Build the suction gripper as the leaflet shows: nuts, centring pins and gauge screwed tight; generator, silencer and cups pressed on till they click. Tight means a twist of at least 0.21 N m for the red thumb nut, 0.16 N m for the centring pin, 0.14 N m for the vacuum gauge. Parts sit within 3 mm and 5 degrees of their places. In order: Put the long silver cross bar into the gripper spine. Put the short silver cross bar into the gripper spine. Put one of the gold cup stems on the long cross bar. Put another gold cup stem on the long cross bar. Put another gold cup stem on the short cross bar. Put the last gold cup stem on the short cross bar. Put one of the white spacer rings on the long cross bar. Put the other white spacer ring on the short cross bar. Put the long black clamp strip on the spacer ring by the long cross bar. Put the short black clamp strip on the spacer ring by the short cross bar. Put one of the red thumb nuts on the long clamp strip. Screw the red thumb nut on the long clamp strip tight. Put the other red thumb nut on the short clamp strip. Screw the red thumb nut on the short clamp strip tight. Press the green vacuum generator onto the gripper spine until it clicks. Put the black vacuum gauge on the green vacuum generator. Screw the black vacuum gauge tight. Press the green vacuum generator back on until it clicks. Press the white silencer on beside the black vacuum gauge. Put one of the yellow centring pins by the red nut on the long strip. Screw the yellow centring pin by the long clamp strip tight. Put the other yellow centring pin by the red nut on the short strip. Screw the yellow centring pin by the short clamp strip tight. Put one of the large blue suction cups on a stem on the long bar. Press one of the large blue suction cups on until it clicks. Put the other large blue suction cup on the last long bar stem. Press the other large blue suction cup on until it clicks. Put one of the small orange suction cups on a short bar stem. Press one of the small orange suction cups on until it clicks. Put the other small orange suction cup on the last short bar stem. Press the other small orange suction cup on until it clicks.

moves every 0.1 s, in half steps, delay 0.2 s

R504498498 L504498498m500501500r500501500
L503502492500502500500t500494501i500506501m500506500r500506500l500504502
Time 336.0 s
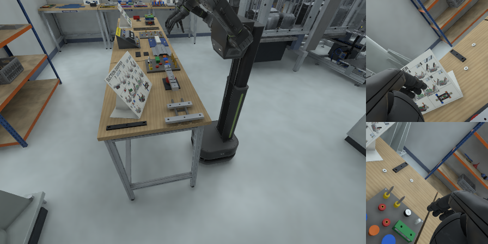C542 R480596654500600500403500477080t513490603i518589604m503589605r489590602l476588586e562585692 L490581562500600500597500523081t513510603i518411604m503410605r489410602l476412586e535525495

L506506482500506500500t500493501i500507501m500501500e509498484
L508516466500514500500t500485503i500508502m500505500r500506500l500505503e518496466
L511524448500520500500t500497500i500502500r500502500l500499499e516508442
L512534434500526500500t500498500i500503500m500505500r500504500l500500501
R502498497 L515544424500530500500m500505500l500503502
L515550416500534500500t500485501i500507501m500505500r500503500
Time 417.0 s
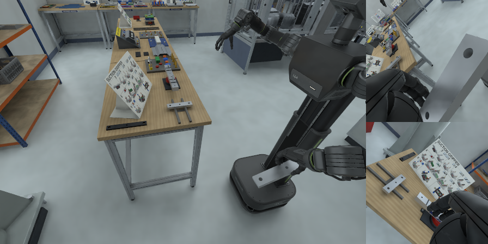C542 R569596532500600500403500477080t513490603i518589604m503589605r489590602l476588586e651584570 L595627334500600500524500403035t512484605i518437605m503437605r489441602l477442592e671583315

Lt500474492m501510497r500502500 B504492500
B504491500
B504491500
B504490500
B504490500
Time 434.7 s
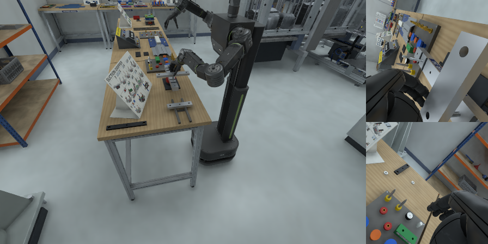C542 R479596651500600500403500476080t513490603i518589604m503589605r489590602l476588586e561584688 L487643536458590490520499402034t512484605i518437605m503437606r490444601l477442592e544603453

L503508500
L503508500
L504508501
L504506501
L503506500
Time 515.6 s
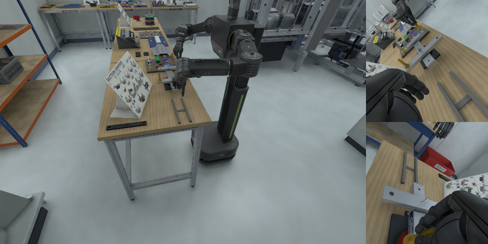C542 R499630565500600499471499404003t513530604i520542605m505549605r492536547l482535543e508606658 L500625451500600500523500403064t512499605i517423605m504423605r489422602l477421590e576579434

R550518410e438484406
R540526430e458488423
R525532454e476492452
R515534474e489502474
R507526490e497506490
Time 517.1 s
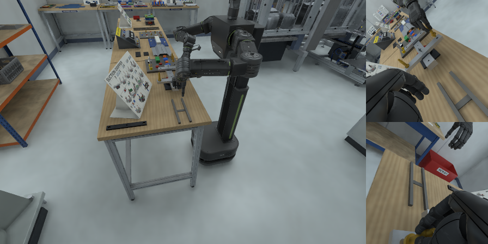C542 R509638543500600498471498404004t512529604i520542605m505549605r492536547l482535543e495604638 L500625450500600500523500403064t512499605i517423605m504423605r489422602l477421590e576579434

R503500500
R504502498
R505506496503500500500
R505506496
R506506495503500500500
R505504496t500509497
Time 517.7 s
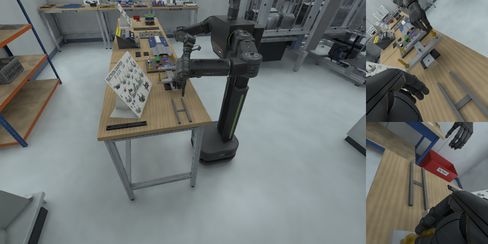C542 R510639542500600499471499404004t512529604i520542605m505549605r492536547l482535543e495605637 L500625450500600500523500403064t512499605i517423605m504423605r489422602l477421590e576579434

R504502498
hold
hold
hold
hold
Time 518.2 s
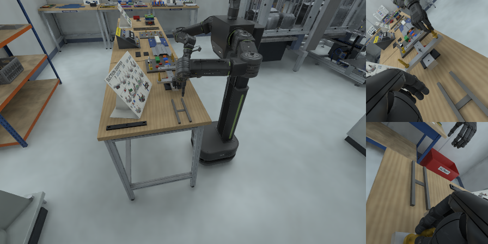C542 R510640541500600500471500404004t512529604i520542605m505549605r492536547l482535543e495605636 L500625450500600500523500403064t512499605i517423605m504423605r489422602l477421590e576579434

R502500504
R502502504499500502500
hold
R502504504
R502504504
R502506504
R500508503
R500508503
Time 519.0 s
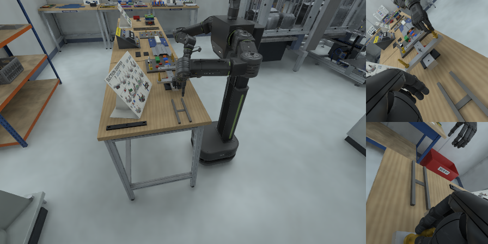C542 R510641542500600500471500404004t512529604i520542605m505549605r492536547l482535543e495606636 L500625450500600500523500403064t512499605i517423605m504423605r489422602l477421590e576579434

R500508503
R503508502t501510497m499492496
R502508504t501512496m499491495
hold
R500502503i500498499
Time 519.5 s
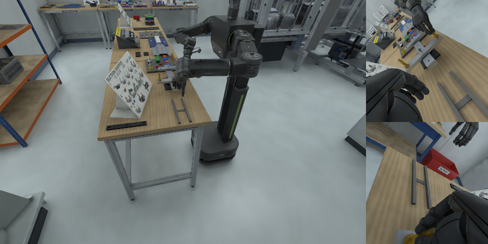C542 R510643542500600500471500404004t512529604i520542605m505549605r492536547l482535543e496607637 L500625450500600500523500403064t512499605i517423605m504423605r489422602l477421590e576579434

hold
hold
hold
Rt500506498i499500500m500495498
Rt500499500i500501500m500499500
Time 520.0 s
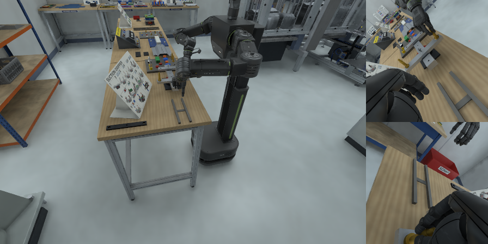C542 R510643542500600500471500404003t513530604i520542605m504549605r492536547l482535543e496607637 L500625450500600500523500403064t512499605i517423605m504423605r489422602l477421590e576579434

Rm500501500
Rt500498500i500502500m500501500
Rt500498500i500503500m500502499
Rt500497500i500504500m500503500
Rt500492500i500514500m500509500r500500502l500499503
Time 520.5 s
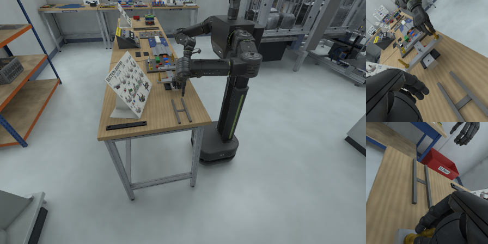C542 R510643542500600500471500404007t513528604i520544605m504551605r492536547l482535543e496607637 L500625450500600500523500403064t512499605i517423605m504423605r489422602l477421590e576579434

Rt500487500i500518500m500514500r500499503
Rt499487500i500518500m501513500r500498506l500498505
Rm501507500
Rr500500503l500500502
Rt500499500r500500503l501500502
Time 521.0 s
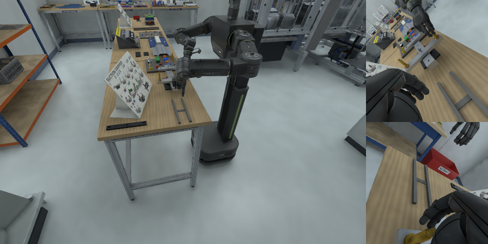C542 R510643542500600500471500404037t513515604i520563605m505565605r492534551l482533547e496607637 L500625450500600500523500403064t512499605i517423605m504423605r489422602l477421590e576579434

Rl501500502
hold
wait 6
R502482504
R502464504
R503448502e480456493
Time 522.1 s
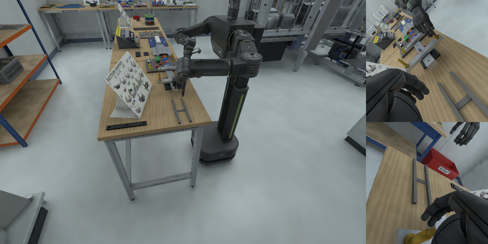C542 R510643542500600500471500404041t512512604i520566605m505566605r492534555l482533550e496607637 L500625450500600500523500403064t512499605i517423605m504423605r489422602l477421590e576579434

R504444505e478440496
R499456522501500498500e490446517
R491474546e510462550
R482488581
R474494611
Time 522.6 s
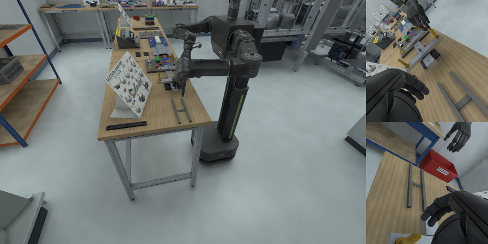C542 R510633545500600500471500404041t512512604i520566605m505566605r492534555l482533550e493597639 L500625450500600500523500403064t512499605i517423605m504423605r489422602l477421590e576579434

R470498620
R476500589e562484594
R488500546
hold
hold
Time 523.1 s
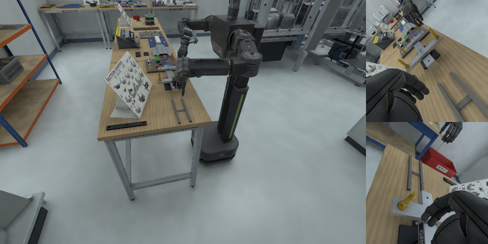C542 R504633564500600499471500404041t512512604i520566605m505566605r492534555l482533550e506593661 L500625451500600500523500403064t512499605i517423605m504423605r489422602l477421590e576579434

hold
hold
hold
hold
R490500513
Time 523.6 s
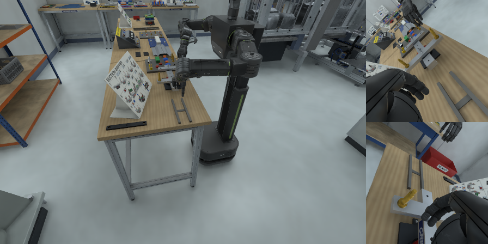C542 R504633564500600500471500404041t512512604i520566605m505566605r492534555l482533550e506593661 L500625450500600500523500403064t512499605i517423605m504423605r489422602l477421590e576579434

R475502526
R457504548
R444504565
R435506584
R433510600
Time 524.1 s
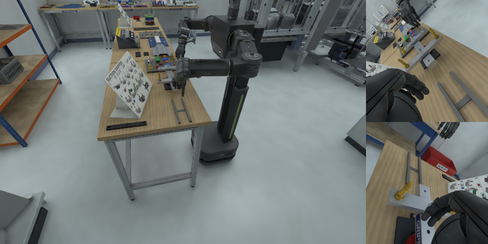C542 R498633570501600500472500404041t512512604i520566605m505566605r492534555l482533550e511591668 L500625450500600500523500403064t512499605i517423605m504423605r489422602l477421590e576579434

R442514611
R456518619
R468520623
R474522625
R475524626
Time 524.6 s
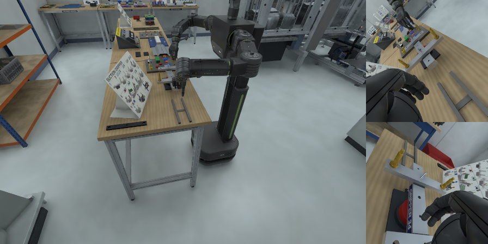C542 R486636594501600500471500404041t512512604i520566605m505566605r492534555l482533550e528585680 L500625451500600500523500403064t512499605i517423605m504423605r489422602l477421590e576579434

R477524628
R480526630
R483526630
R484526628
R484526625
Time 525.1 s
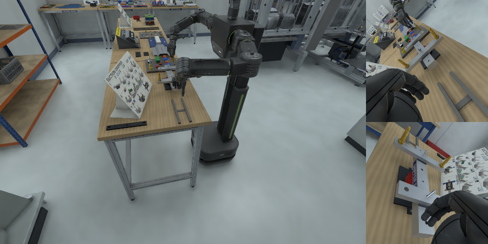C542 R481642621501600499471500404041t512512604i520566605m505566605r492534555l482533550e543578686 L500625451500600500523500403064t512499605i517423605m504423605r489422602l477421590e576579434

R488528623
R494530621e519500504
R500532613
R506530602
R508526579
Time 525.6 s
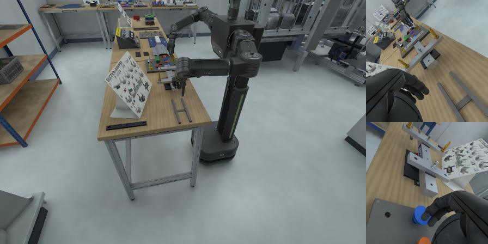C542 R479648648500600499471500404041t512512604i520566605m505566605r492534555l482533550e549576687 L500625451500600500523500403064t512499605i517423605m504423605r489422602l477421590e576579434

R508522559
R506512532
hold
R502500504
hold
